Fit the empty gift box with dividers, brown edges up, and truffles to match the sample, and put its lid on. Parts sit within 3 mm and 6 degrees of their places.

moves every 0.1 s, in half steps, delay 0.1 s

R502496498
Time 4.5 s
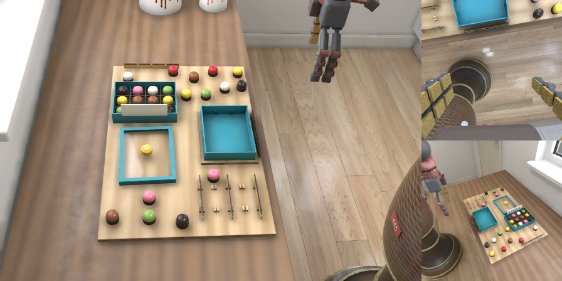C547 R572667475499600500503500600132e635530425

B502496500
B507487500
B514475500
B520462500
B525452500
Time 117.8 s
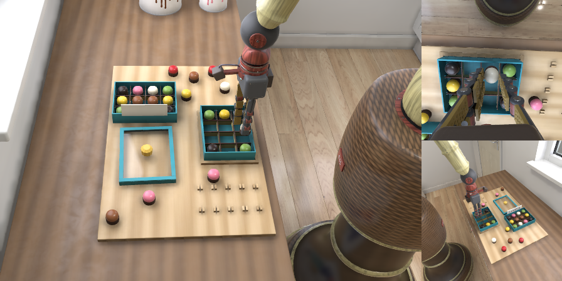C547 R534710463499600500517500401027e580547457

hold
R502506500
R500518500
R500530500
R500534500
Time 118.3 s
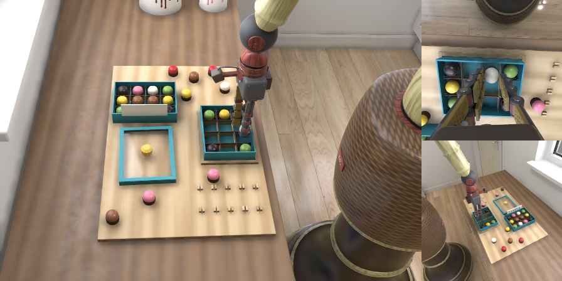C547 R534714463499600500517500401027e577549458

R502526502
R502516502500500500505
hold
R502500500
hold
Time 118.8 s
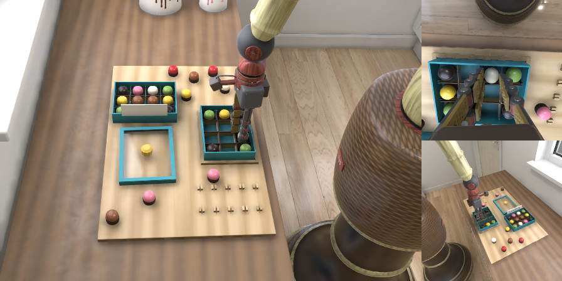C547 R533719464500600500517500401027e574553458

hold
hold
hold
hold
R502484500
R502472498500500502506
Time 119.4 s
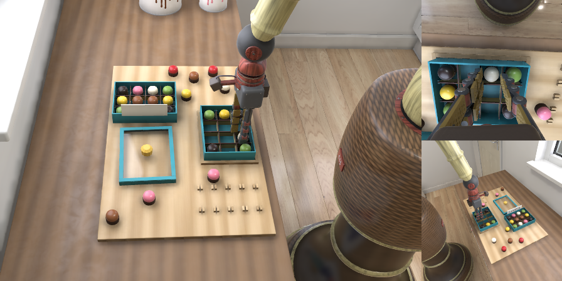C547 R534718464500600500517500401032e574552458

R497456492500498502500
R492452481500494500500
R474460459500486500500
R460480436500478500500
R450498415500472500500
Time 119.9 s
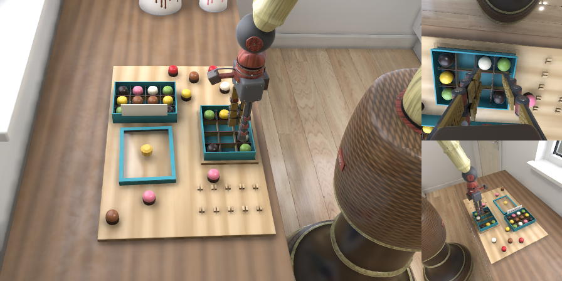C547 R527709453499600500528500404038e579547452

R444510406500470498500
R446516409500472500500
R451520419500474502500
R465520441498480502500
R477516462498488502500
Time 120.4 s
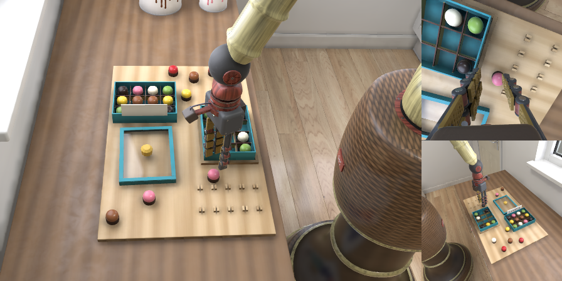C547 R516714433500600501549501413038e570554439

R490508483498494502500
hold
hold
hold
hold
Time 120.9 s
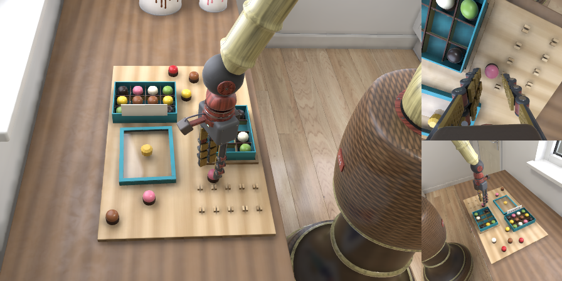C547 R515715431499600500550501413038e569555438

R502502502
R502508502
R502516502
R502520500
R502520500498500500500
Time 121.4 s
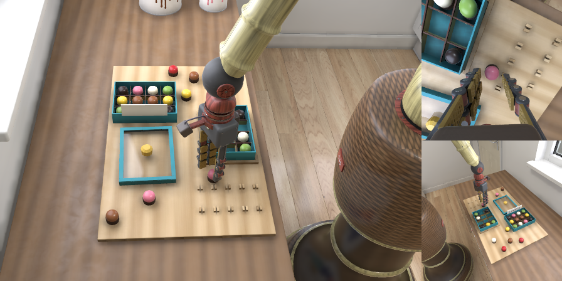C547 R515718431499600500550501413038e567558438

R502514500
hold
hold
hold
R502498502500500500487
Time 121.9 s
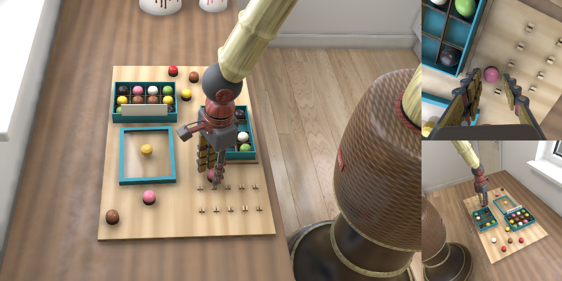C547 R515721431499600499550500413038e566559438

R502498502
hold
hold
hold
hold
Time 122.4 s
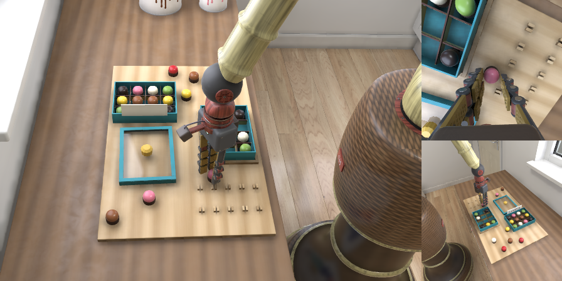C547 R515721431499600500550500413028e566559438

hold
hold
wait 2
R502486502
R503476506500502500500
R510458521500506500500
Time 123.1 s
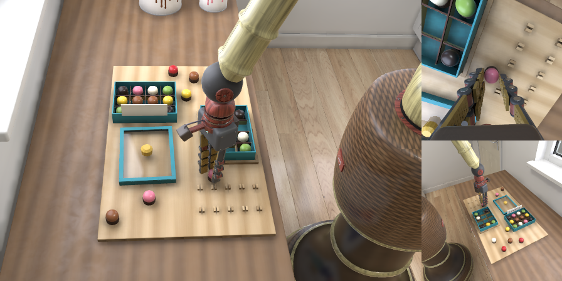C547 R515719431499600500550500413027e567558438

R519446538500512500500
R529440559500516500500
R533444573500520500500
R538456584500524500500
R540470588500526498500
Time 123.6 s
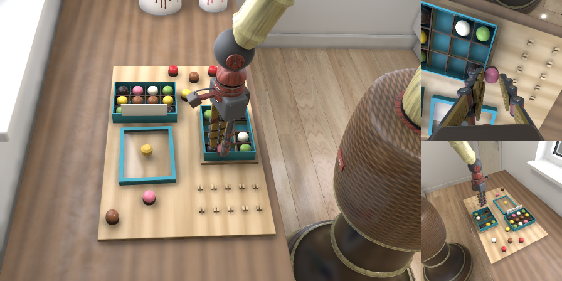C547 R521706446498600499536500407027e577547447

R544488592500528498500
R541500594502528498500
R542516588502526498500
R535524580502524500500
R529526559502518500500
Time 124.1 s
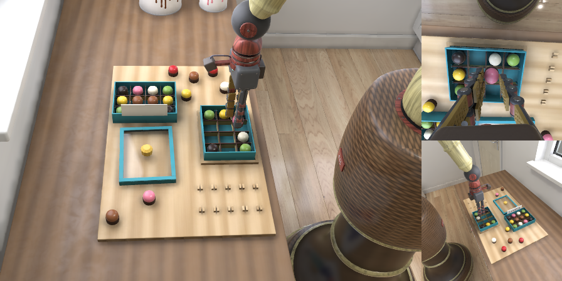C547 R531707469499600499514499401027e581546460

R520520540502512500500
R510510519
hold
hold
hold
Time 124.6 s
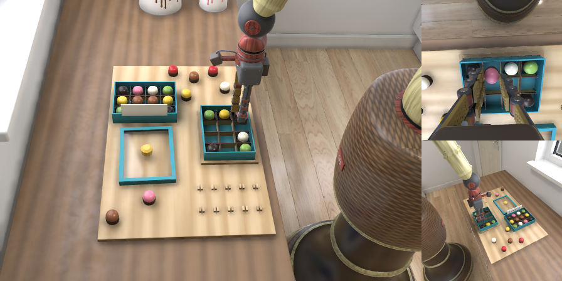C547 R533710474499600500508500400027e580548463

hold
R502508500
R502518500
R502530498
R502532498
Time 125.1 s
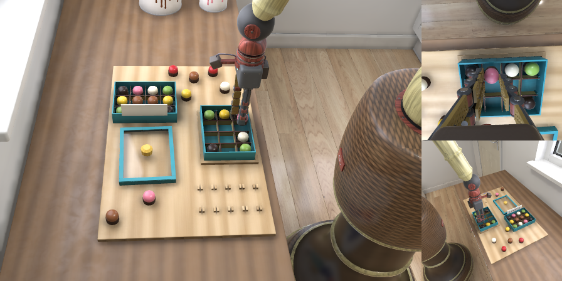C547 R533714474499600500509500400027e578550464

R502526498
R502514500500500500505
R502504500
hold
hold
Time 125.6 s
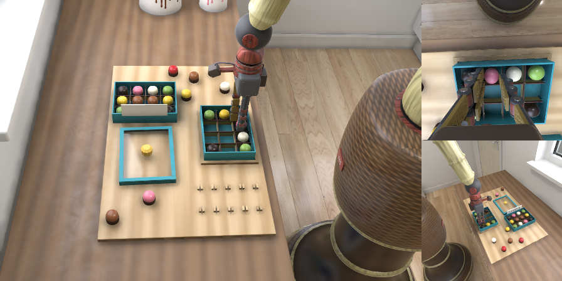C547 R533719474499600500509500400029e575554464

hold
hold
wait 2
R502486500
R500474502500500500506
R495460514
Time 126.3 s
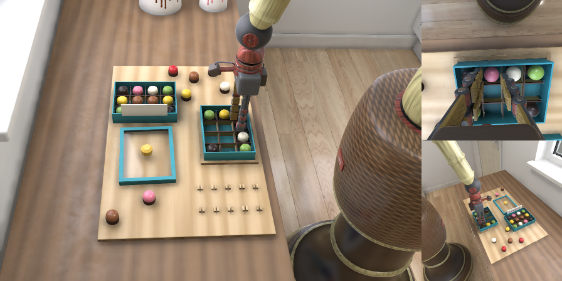C547 R533717474499600500509500400032e576552464

R485456529
R471464554
R459480575
R452492588
R451496592
